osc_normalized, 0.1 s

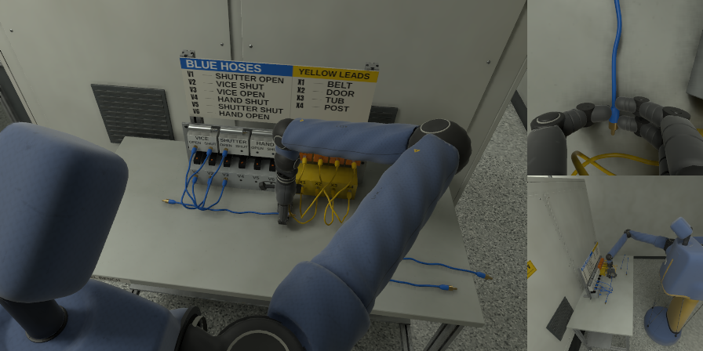R 776 -219 6, 0 0 -100, 100 2 0, 5, tips 0 -17 158, 15 9 160, -15 14 160. Base. Camera -105 -270 1073, 70 10 -71, 14 -99 0

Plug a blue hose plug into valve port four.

[0.002, 0.030, 0.067, -0.001, -0.006, 0.049, 1.00, 0.000, -0.011, 0.010, 0.000, 0.008, 0.005, 0.000, 0.009, 0.004, 0.000, 0.000, 0.000]
